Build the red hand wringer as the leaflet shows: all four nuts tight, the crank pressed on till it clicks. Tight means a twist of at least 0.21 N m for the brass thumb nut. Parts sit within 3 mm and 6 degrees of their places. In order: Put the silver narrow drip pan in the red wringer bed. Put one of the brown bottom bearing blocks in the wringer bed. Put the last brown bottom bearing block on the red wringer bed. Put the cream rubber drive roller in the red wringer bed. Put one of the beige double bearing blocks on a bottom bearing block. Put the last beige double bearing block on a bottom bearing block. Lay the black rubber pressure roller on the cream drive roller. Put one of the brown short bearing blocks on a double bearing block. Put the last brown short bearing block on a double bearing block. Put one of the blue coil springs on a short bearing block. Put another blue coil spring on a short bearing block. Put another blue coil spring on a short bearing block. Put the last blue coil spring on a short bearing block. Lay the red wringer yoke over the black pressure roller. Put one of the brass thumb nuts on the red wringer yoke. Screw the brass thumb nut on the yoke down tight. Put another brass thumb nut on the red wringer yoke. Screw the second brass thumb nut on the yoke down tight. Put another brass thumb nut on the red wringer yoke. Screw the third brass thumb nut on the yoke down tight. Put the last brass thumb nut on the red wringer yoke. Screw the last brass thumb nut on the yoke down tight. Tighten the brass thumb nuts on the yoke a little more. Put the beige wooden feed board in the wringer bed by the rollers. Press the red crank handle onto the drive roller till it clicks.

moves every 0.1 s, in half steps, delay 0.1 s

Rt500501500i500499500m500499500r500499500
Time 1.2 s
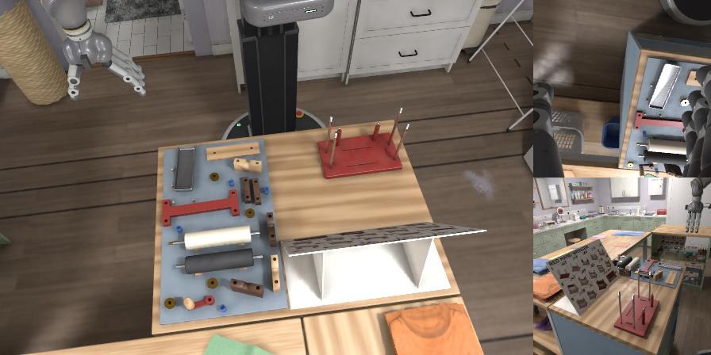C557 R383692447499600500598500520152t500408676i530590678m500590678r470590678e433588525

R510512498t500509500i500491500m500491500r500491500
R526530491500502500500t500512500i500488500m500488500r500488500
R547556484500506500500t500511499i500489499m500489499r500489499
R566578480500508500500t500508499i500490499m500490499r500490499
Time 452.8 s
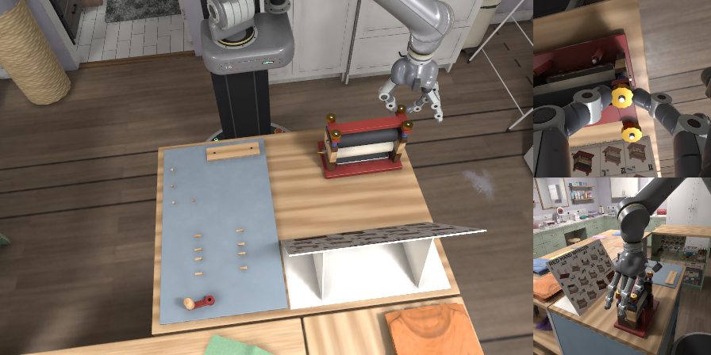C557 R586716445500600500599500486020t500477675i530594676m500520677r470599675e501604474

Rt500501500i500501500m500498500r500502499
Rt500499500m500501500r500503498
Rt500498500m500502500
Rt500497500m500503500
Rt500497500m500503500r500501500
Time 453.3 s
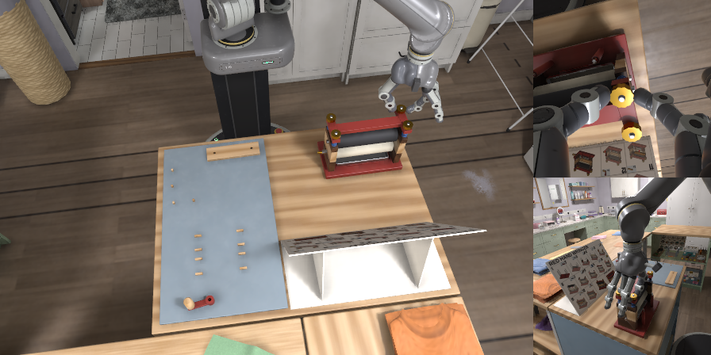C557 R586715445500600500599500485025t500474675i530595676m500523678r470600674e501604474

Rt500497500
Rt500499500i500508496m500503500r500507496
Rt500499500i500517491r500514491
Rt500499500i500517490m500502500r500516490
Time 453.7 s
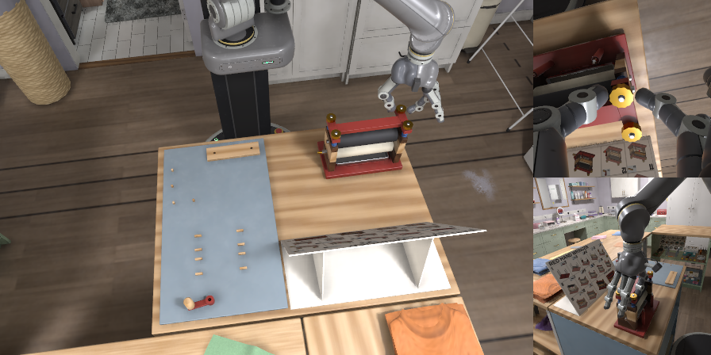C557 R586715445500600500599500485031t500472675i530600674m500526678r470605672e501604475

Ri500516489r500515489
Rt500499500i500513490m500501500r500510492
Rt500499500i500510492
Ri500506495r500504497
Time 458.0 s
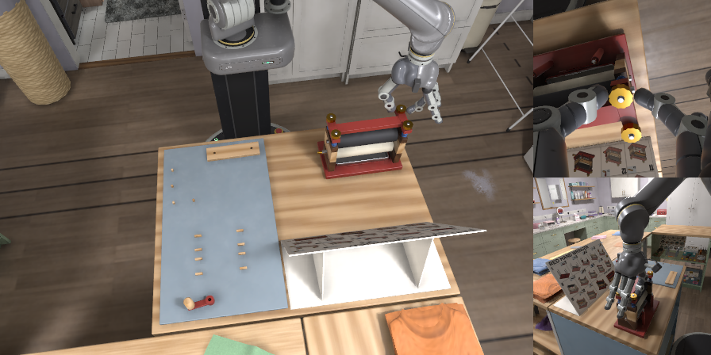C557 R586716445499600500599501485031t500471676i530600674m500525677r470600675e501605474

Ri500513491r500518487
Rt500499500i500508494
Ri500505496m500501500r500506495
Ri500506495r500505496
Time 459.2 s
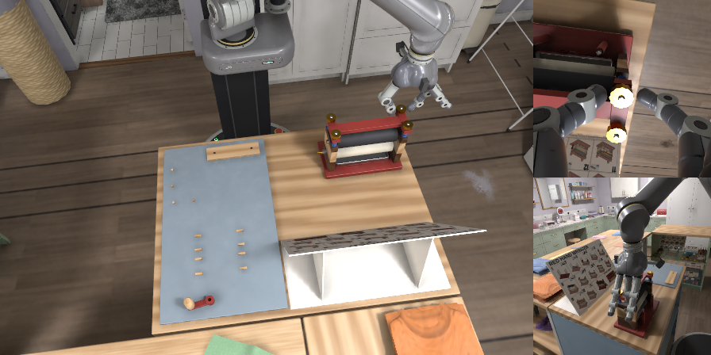C557 R586716445499600500597501524034t500470676i530620661m500528678r470620661e500605472

Ri500504496r500503497
R499500498500500500500i500504496r500503497
Ri500503497r500506495
Rr500507494
Rt500507500i500504496m500493500
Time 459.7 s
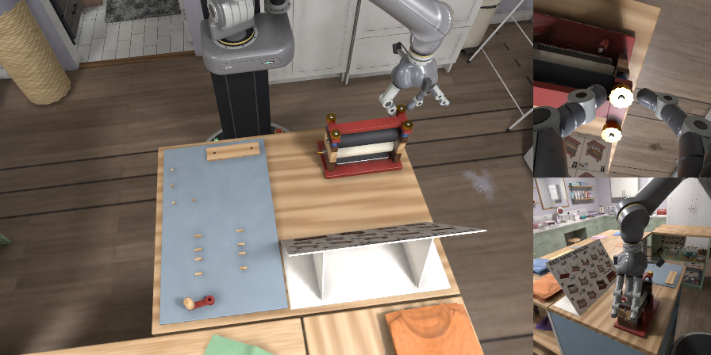C557 R586716445499600500595501530034t500470676i530620661m500528678r470618663e500606471

Rt500502500m500498500
Rt500509497i500503498m500487496r500498501
Rt500499500i500505495m500496500r500500499
Rt500501500m500500501r500501499
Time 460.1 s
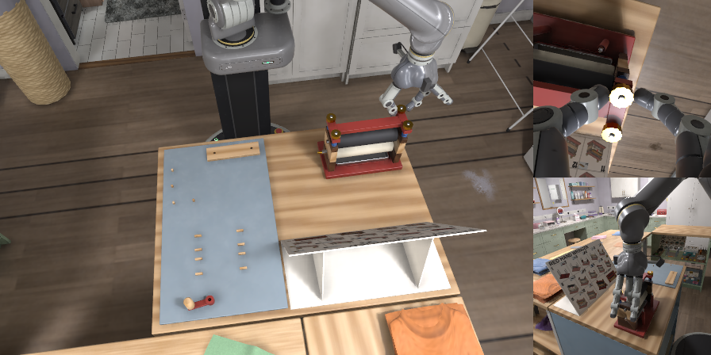C557 R586716445499600500595501530026t500474675i530620661m500523677r470624658e500606471

Rt500510498i500499500m500487496r500498502
Rt500519493i500493506m500473488r500494505
Rt500523490m500466483r500493506
Ri500492506r500492506
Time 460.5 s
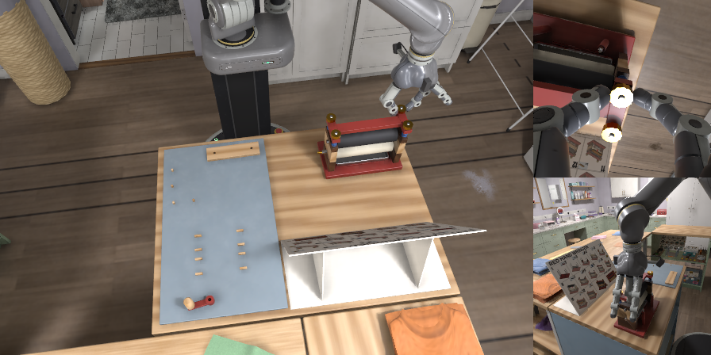C557 R586716445499600500595501530022t500475675i530621660m500521677r470621660e500606471

Rt500523491i500492506m500466484r500492506
Ri500492505r500492506
Ri500492505r500492505
Ri500492505r500492505
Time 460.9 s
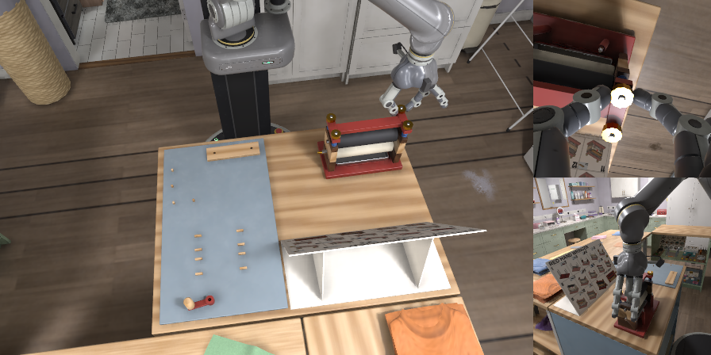C557 R586716445499600500595501530021t500476675i530611668m500521677r470612667e500606471

Ri500492505r500492505
Ri500492505r500492505
hold
hold
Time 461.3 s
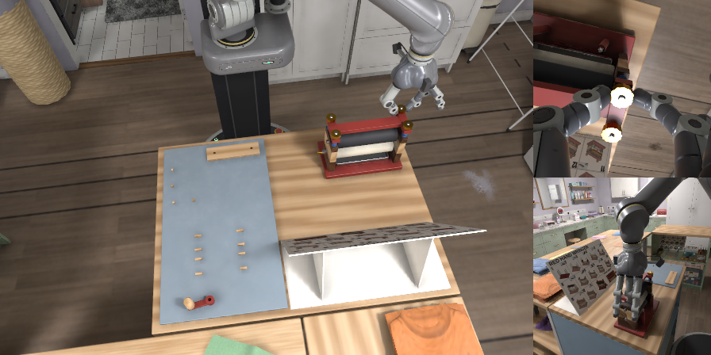C557 R586716445499600500595501530021t500476675i530601674m500521677r470602673e500606471

hold
hold
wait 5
R499498503500506500500
R499498503500512500500
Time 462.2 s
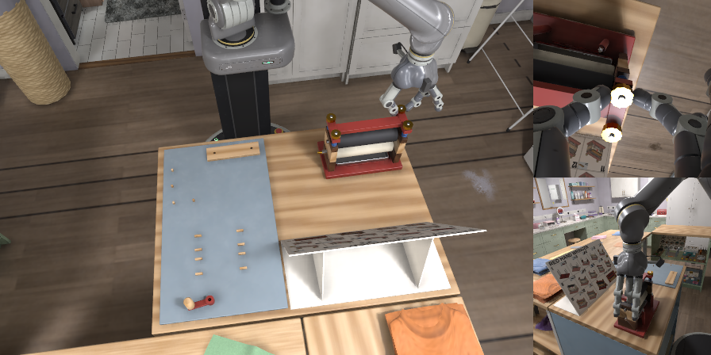C557 R586716445499600500596501530021t500476675i530598675m500521677r470599675e500606471

hold
hold
R499498503500506500500
R501498502500512500500
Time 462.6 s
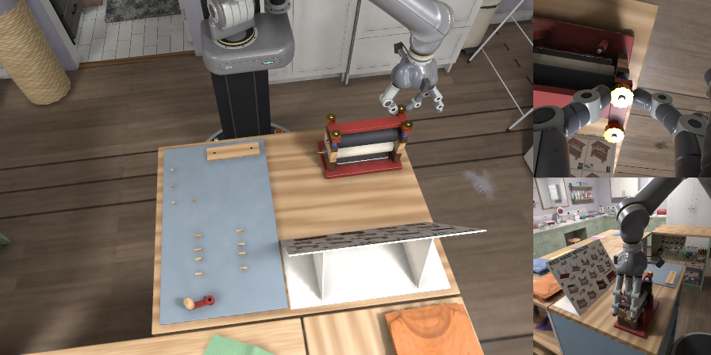C557 R586716445499600500597500525021t500476675i530598675m500521677r470599675e500605471

hold
hold
R499498503500510500500
R499498503500516500500
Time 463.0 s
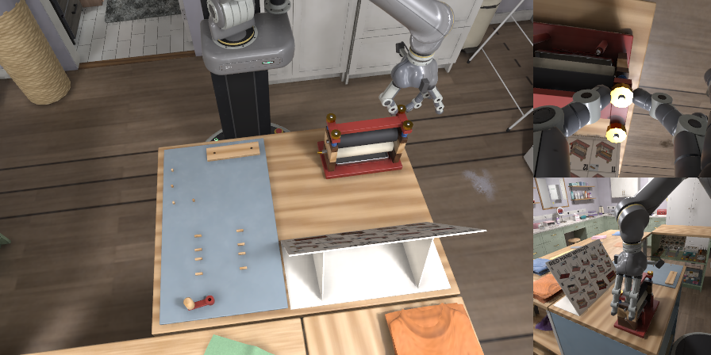C557 R586716445499600500598500520021t500476675i530598675m500520677r470599675e500605472

R499498503500510500500
R500498504
hold
hold
R500498504500508500500
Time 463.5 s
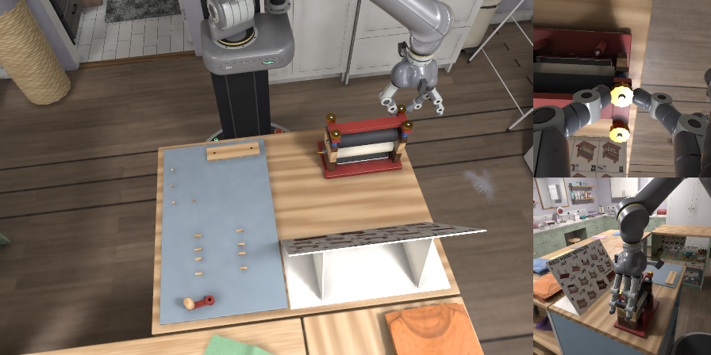C557 R586716445500600500599500513021t500476675i530598675m500520677r470599675e500605472

R502498504500516500500
hold
hold
R500498504501510502500
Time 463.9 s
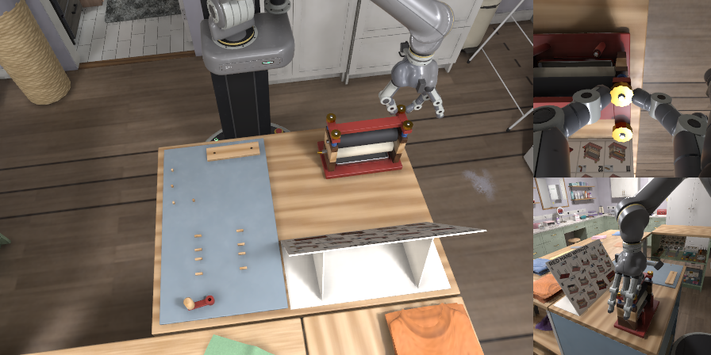C557 R586716444500600500600500507020t500476675i530598675m500520677r470599675e500605473

R500498504501516502500
R500498504500512500500
hold
hold
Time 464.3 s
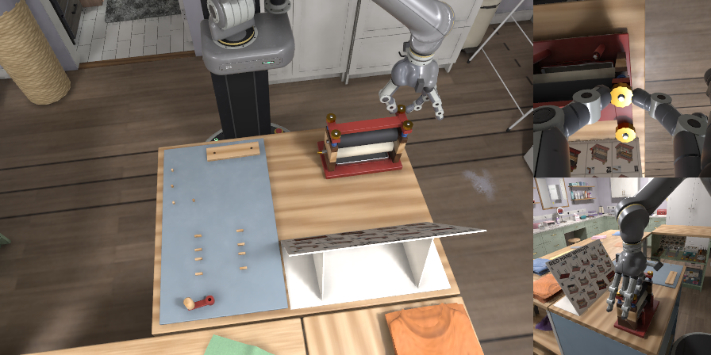C557 R586716445500600500600500499020t500476675i530598675m500520677r470599675e501605473

R499500503500508500500
R499500503500514500500
R499500503500510500500
hold
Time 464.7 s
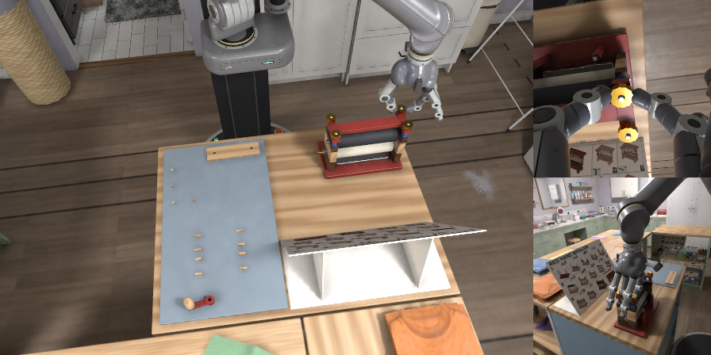C557 R586716445500600500600500493020t500476675i530598675m500520677r470599675e501604474

hold
R500498500501510502500
R500498500501516502500
R500500500500510500500
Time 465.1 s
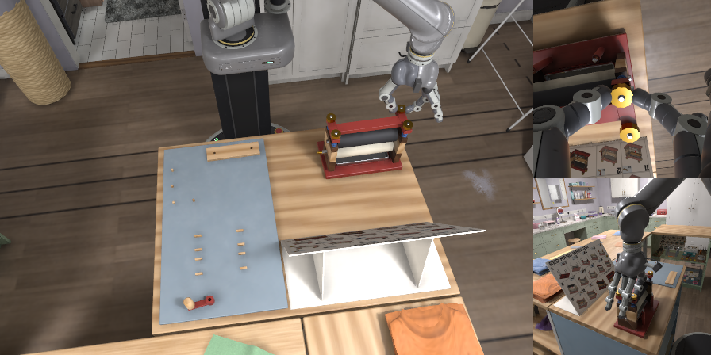C557 R586716445499600500599501488020t500476675i530598675m500520677r470599675e501604474

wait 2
Rt500512496m500482493
Rt500501500m500499500
Rt500498500m500501500
R500500500500502500500t500497500m500502500
Rt500497500m500503500
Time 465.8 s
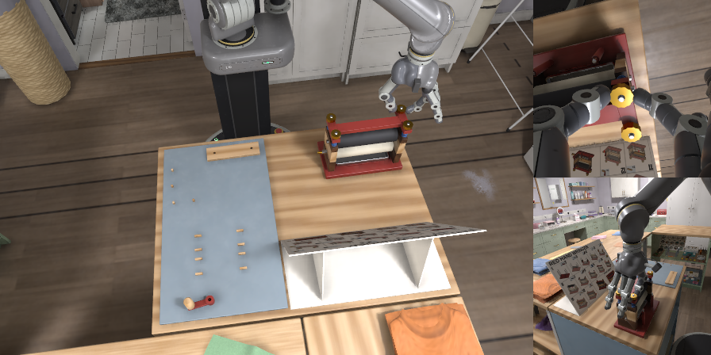C557 R586716445499600500599501486023t500475676i530598675m500522677r470599675e501604474

Rt500497500
hold
Ri500512493m500503500r500512493
Rt500499500i500519488m500503500r500515491
Rt500499500i500519487r500514491
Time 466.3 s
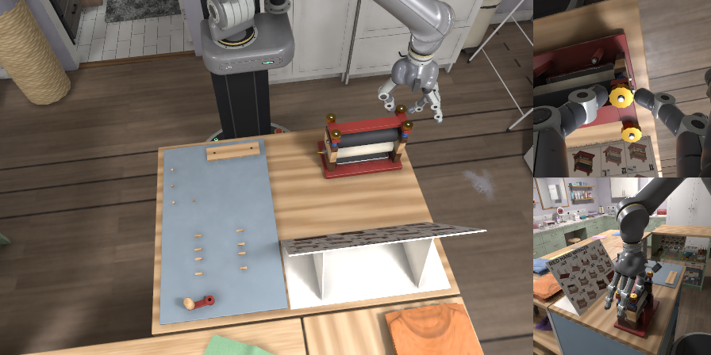C557 R586716445499600500599501485030t500471676i530601674m500525677r470601674e501604474

Ri500513491r500511492
Ri500509492m500501500r500508493
Ri500506495r500508493
hold
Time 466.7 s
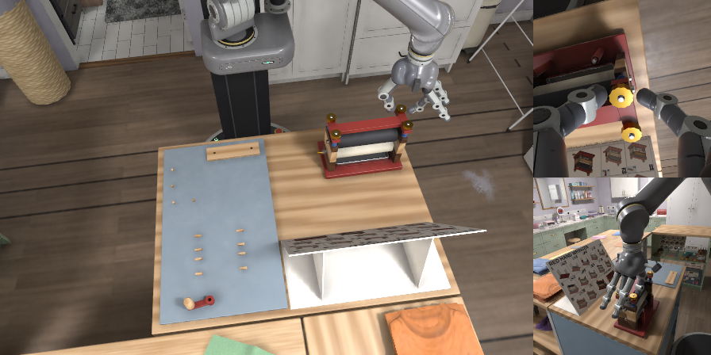C557 R586716445499600500599501485033t500470676i530620661m500527677r470618663e501604474

Ri500502498r500503497
R498490501r500503497
R498472501
R501468497500496500500
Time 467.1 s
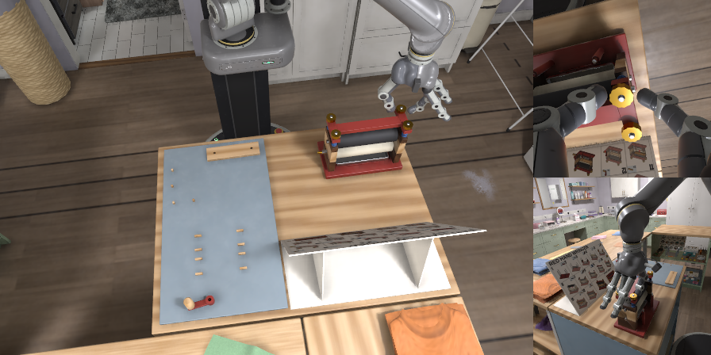C557 R586715445499600500599501485034t500470676i530624658m500528678r470616664e501604474

R503480492500490500500
R504492483500482500500
R505498472500470500500
R505500461500458500500
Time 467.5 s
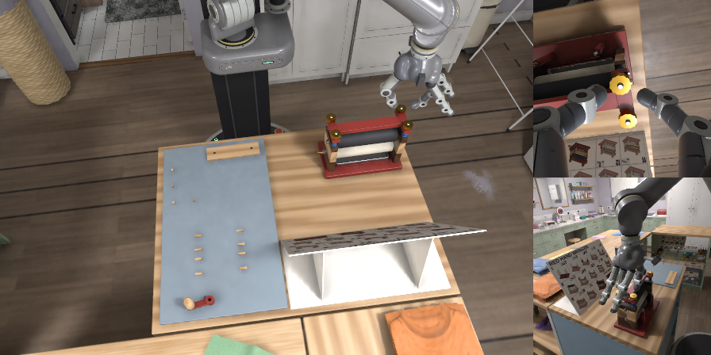C557 R587710443500600500600500493034t500470676i530624657m500528678r470616665e500603474

R505500452500450500500
R505502456500454500500
R505500467500464500500
R504504479500474500500
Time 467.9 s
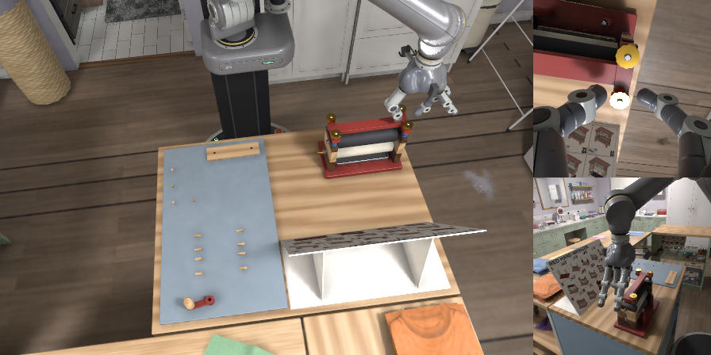C557 R588710434499600500596500528034t500470676i530624657m500528678r470616665e501608468

R502514488500486500500
R499522494
R501524497
R500520500
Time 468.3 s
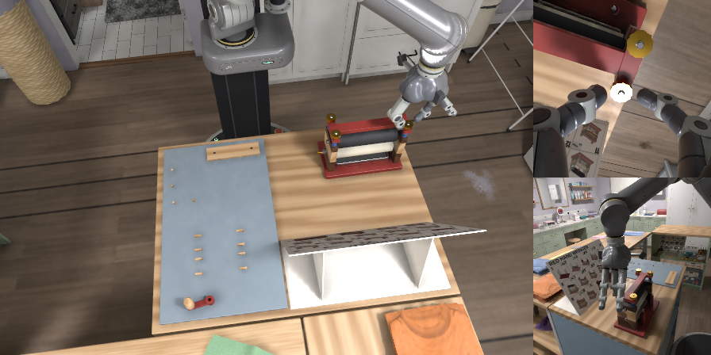C557 R588714430499600500592500540034t500470676i530624657m500528678r470616665e502611465

hold
hold
hold
hold
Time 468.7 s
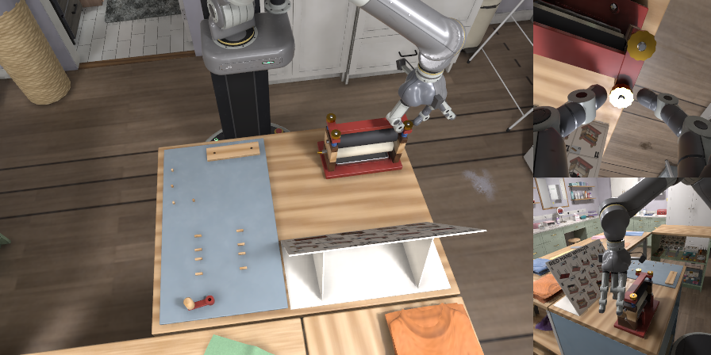C557 R588716430499600500592501540034t500470676i530624657m500528678r470616665e502611465

Rt500504500m500497500r500509492
Rm500491500
Rt500505500
Rt500504500m500496500
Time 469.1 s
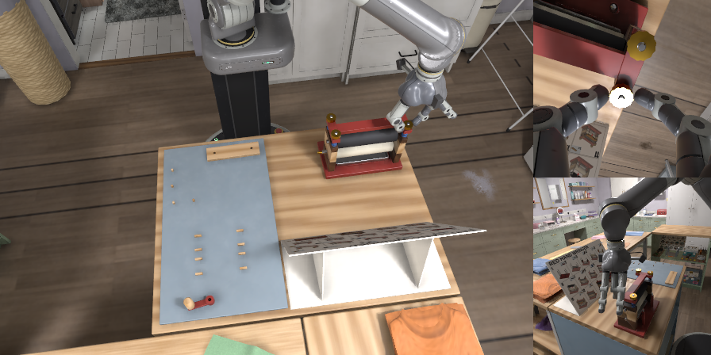C557 R588716430499600500592500539026t500473676i530624657m500523678r470619662e502611465

Rt500503499m500495498
Rt500512496i500496504m500481493r500502499
Rt500521491i500494505m500469485r500498502
Rt500524490i500492506m500465483r500494505
R497500499t500524490i500492506m500465483r500492506
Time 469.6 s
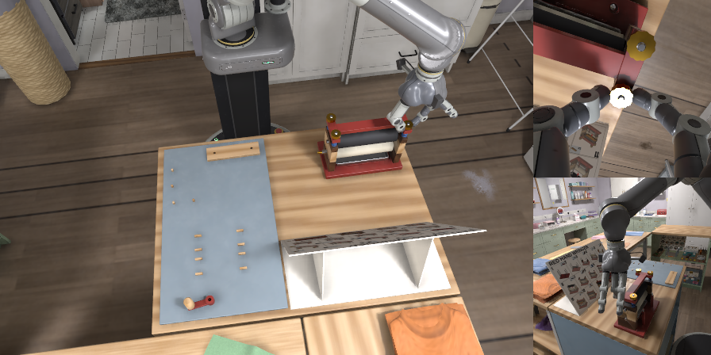C557 R588716430499600500592500540021t500475675i530620661m500520677r470620662e502611465

Ri500492506r500492506
R499498498500502500500i500492505r500494504
R500498496500514500500i500492505r500493504
R500500496500528500500i500492505r500494504
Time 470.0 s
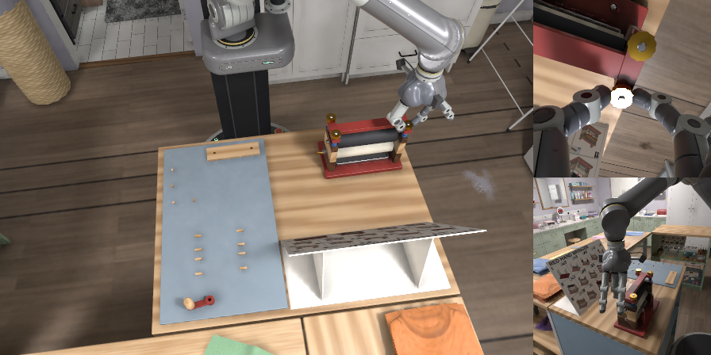C557 R588716430499600500592500539021t500476675i530611667m500520677r470611668e502611465

R500498496500536500500i500492505r500493504e501500502
R498498496498538501500i500492504r500494503
R498498496498536501500i500491504r500496502
R498498496500532500500i500493503r500496502
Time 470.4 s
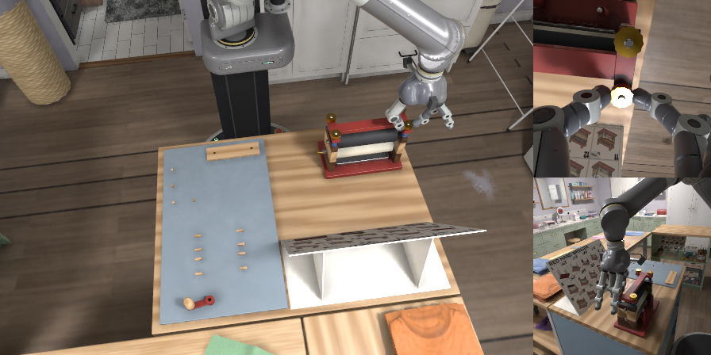C557 R588716430499600500599501516021t500476675i530601673m500520677r470602673e502611465

R498498496500522500500r500496502
R499498498500514500500
R499498498500510500500
R500498500500506500500t500521492i500499501m500468485r500497501
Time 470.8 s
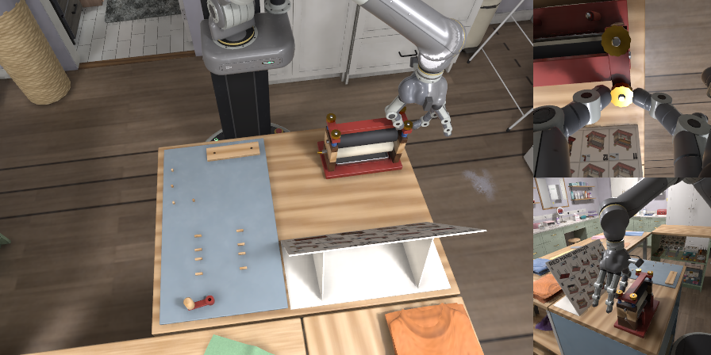C557 R588716430500600501600500499021t500476675i530595676m500520677r470598675e503611466

R501498502t500515495i500497502m500476490r500496501
Rt500510497i500496502m500484494r500496502
Rt500511496i500498501m500482493
Rt500510496i500501500m500484494r500499500
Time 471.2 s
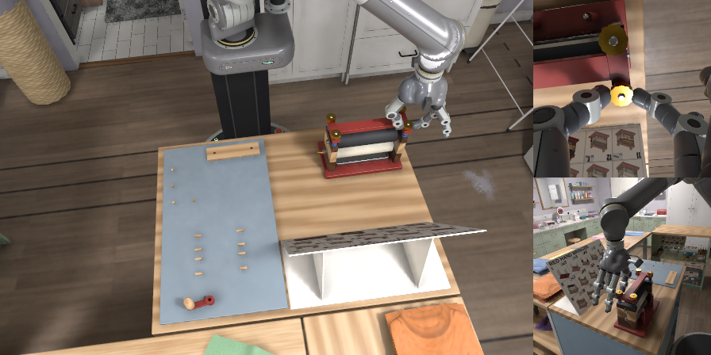C557 R588716430500600501600500496022t500475675i530592677m500520677r470594677e503610466

Ri500502499
Rr500501499
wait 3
R499498503
hold
Rt500512496i500501500m500483493r500501500
Rt500515495m500479492
Rt500517494m500475490
Rt500509497m500487495
Rt500499500i500499500m500499500
Rt500498500m500501500
Rt500497500m500503500
Rt500496500m500503500
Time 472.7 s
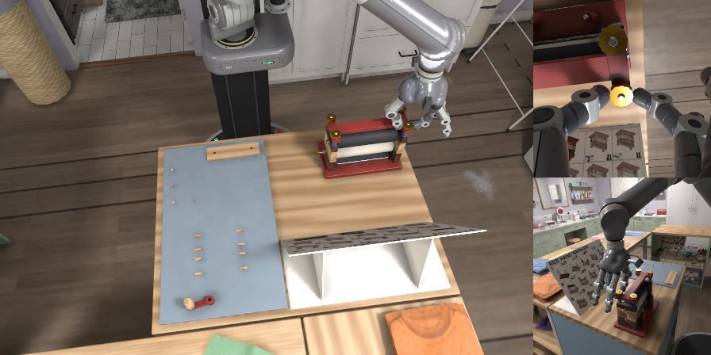C557 R588716430500600501600500496025t500474676i530594677m500522678r470595676e503610467

hold
R497500499t500499500i500508497m500503500r500507497
Ri500519490m500503500r500517491
Rt500499500i500520489m500503500r500517490
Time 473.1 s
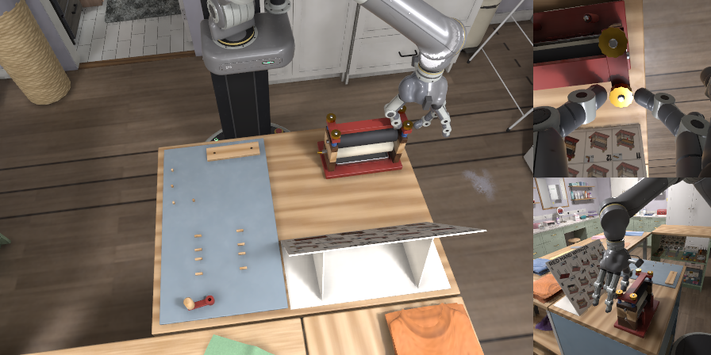C557 R588715430500600501600501496031t500470676i530596676m500525678r470596676e503610467

Ri500516490r500516490
Ri500511491r500513490
Rm500501500r500511491
Ri500505496r500507494
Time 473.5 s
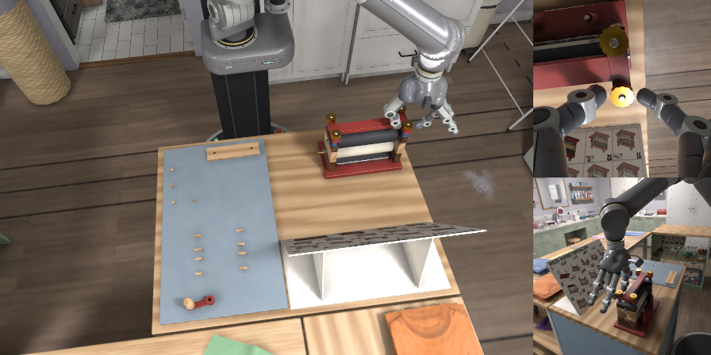C557 R588715430500600501600500496034t500470676i530617664m500527678r470617664e503610467

R500500500500486500500r500504496
R500498500500462500500r500502498
R500498500500448500500i500505496
R500500500500442500500
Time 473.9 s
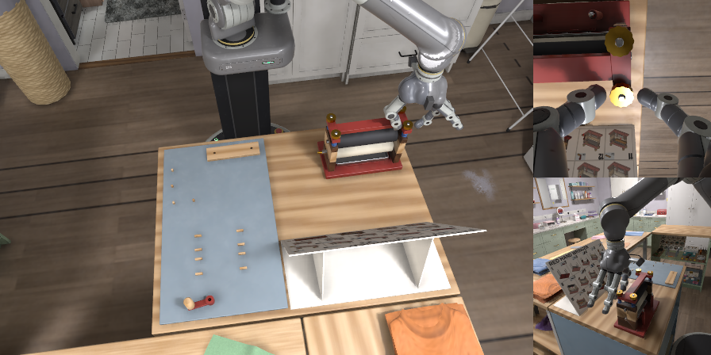C557 R588715430500600500600500510035t500470676i530621660m500528678r470624657e503611466

R501502502500456500500i500503497
R501500502500480500500i500503497
hold
Ri500504496
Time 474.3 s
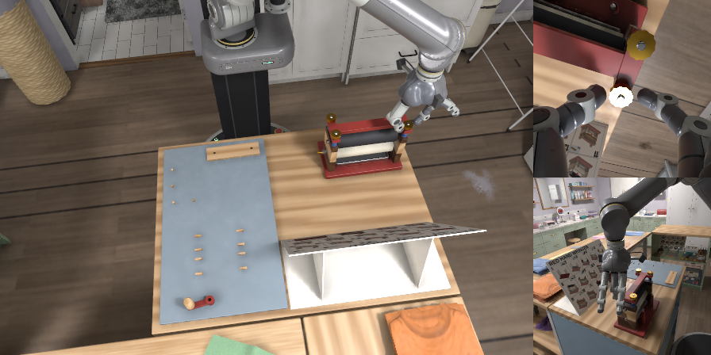C557 R588715430499600500591500540035t500469676i530622660m500528678r470624657e502611464

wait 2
Rt500504500i500503497m500496500
Rt500507500m500494500
Rt500506499i500502499m500491498r500498502
Rt500502500i500503497m500498500r500501500
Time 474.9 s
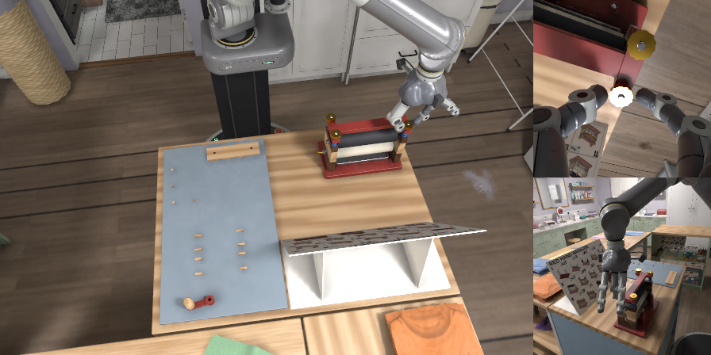C557 R588715430499600500592500540030t500472676i530621660m500525678r470624657e502611464

Rt500499500m500496500
Rt500508498i500499500m500489497r500498502
Rt500517494i500493506m500475490r500493506
Rt500525490i500492506m500466483r500493506
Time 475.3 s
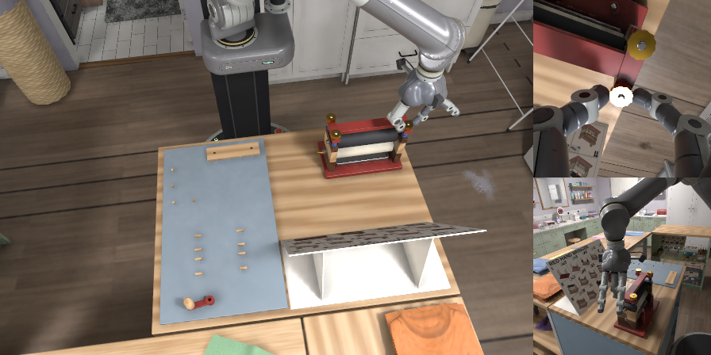C557 R588715430499600500592500540023t500474676i530623658m500521678r470624657e502611464

Ri500492506r500492506
Rt500524490i500492506m500466483r500492506
R500500500500502500500i500492505r500492506
R500500500500514500500i500492505r500492505
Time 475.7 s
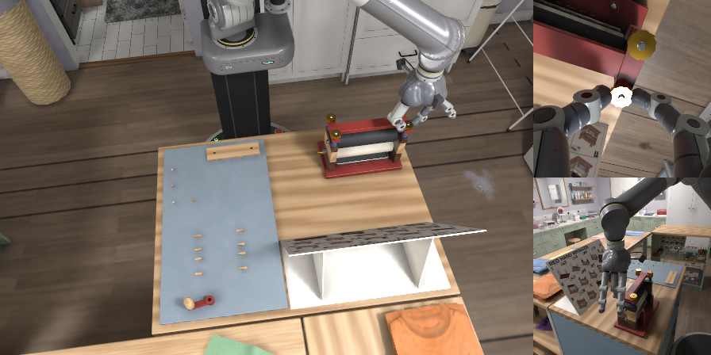C557 R588715430499600500592500540020t500476675i530614665m500520677r470615665e502611464

R500500500500528500500i500492505r500492505
R500500500500536500500i500492505r500492505
R501500502500538500500i500492505r500492505
R500500500500534500500i500491504
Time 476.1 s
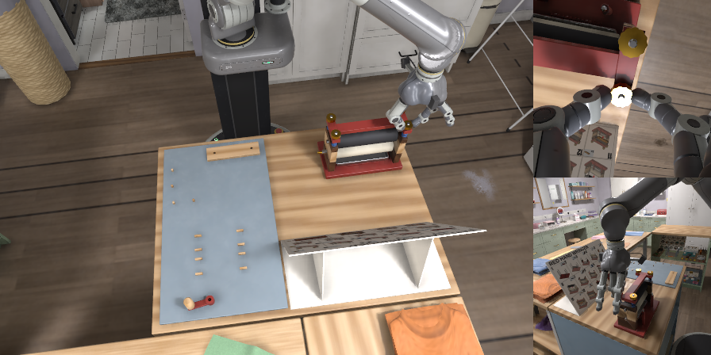C557 R588715430500600500597500523020t500476675i530604672m500520677r470605671e502611465

R500500500500530500500
R500500500500524500500
R500500500500514500500
R500500500498508501500
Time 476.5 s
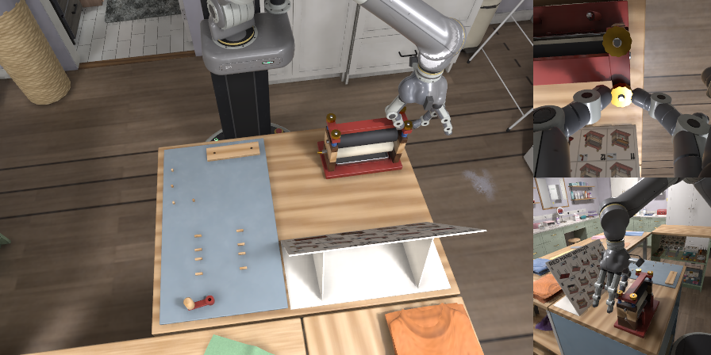C557 R588716430500600501600500500020t500476675i530595676m500520677r470600675e503610467

R501500502498506501500
R501500502500504500500
hold
hold
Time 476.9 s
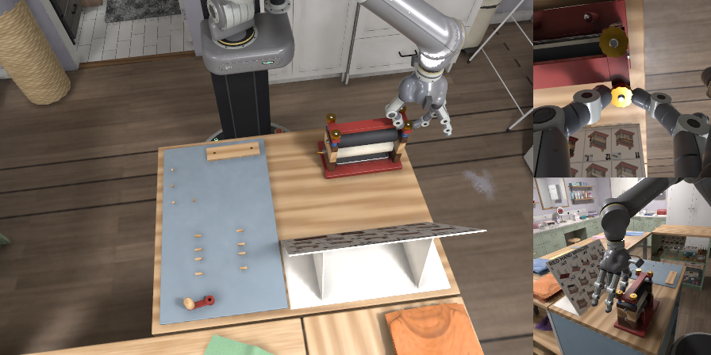C557 R588716430500600500600500497020t500476675i530595676m500520677r470599675e503610467

Rt500512496m500482493
Rt500501500m500499500
Rt500499500m500501500
Rt500498500m500502500
Rt500497500m500503500
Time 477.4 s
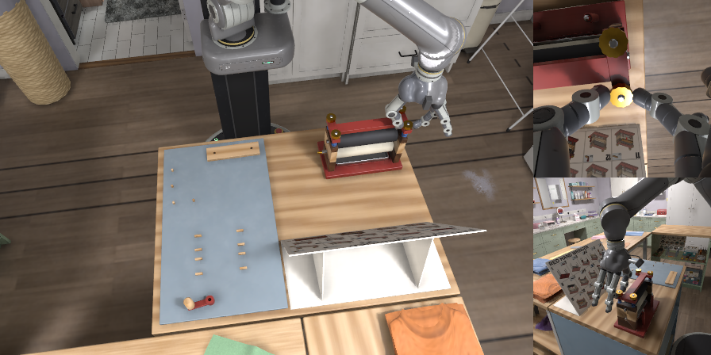C557 R588715430500600500600500497024t500474676i530595676m500522678r470599675e503610467

Rt500496500i500502499m500504500r500502499
Rm500504500
Ri500507497r500506497
R497500499i500517491m500502500r500513492
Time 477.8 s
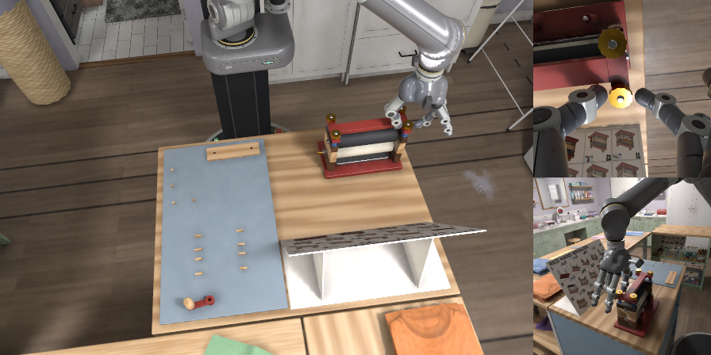C557 R588716430500600500600500496032t500471676i530596675m500526678r470601674e503610467

Ri500520488m500502500r500512492
Ri500518488r500509494
Ri500513491r500508493
Ri500508494r500509492
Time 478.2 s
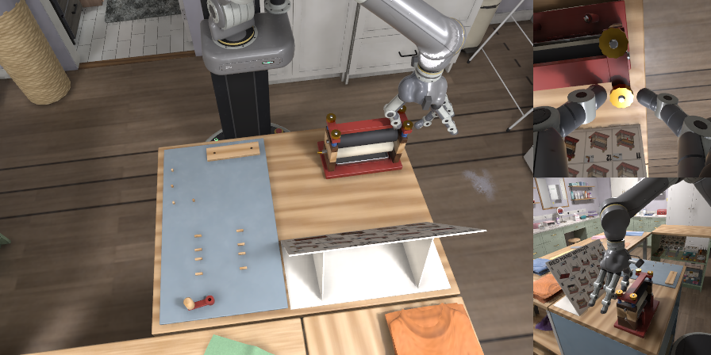C557 R588716430500600500600500496034t500470676i530618662m500528678r470614666e503610467

Ri500504496r500509492
Ri500502498
R499500498500488500500i500501499r500504497
R500500500500462500500
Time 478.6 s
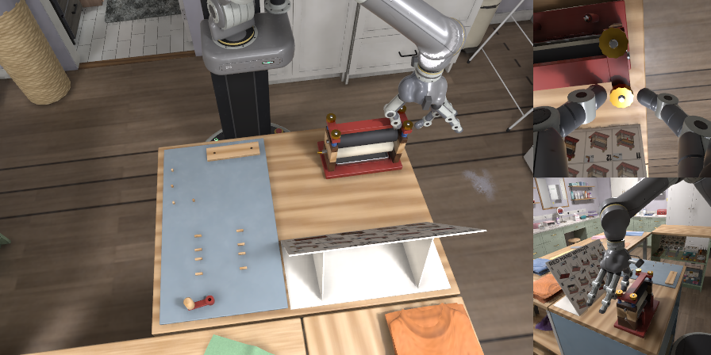C557 R588716430500600500600500497035t500470676i530621660m500528678r470623658e503610467

R500500500500446500500i500505496
R500500500500442500500i500503497
R501500502500456500500e493506483
R501500502500480500500
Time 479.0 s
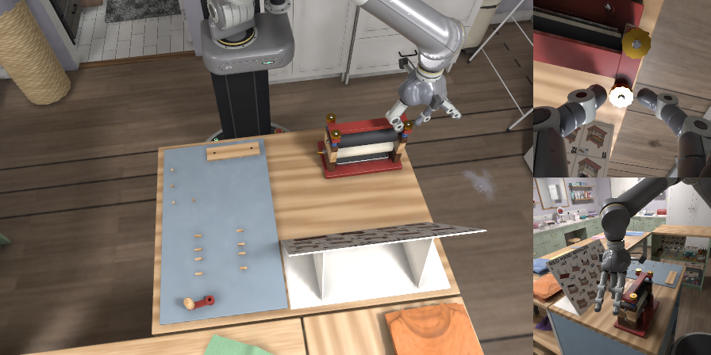C557 R588716430500600500593500536035t500470676i530624657m500528678r470625657e502611465

R498500501
hold
hold
Rt500505500m500492500
Rm500490500
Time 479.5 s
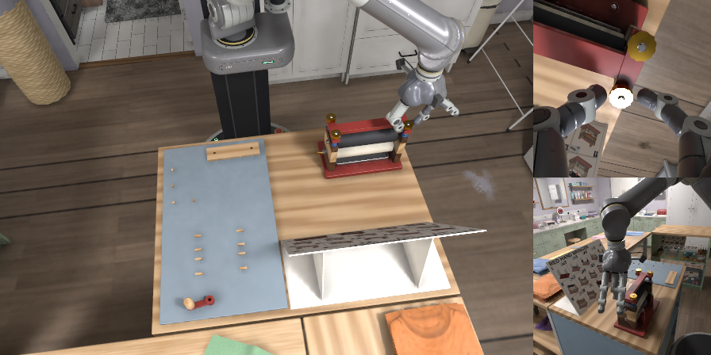C557 R588716431500600500592500540035t500470676i530625657m500528678r470625657e501611464

Rt500505500m500496500
Rt500501500
Rt500508497i500497503m500487495r500497502
Rt500517493i500493506m500473488r500494505
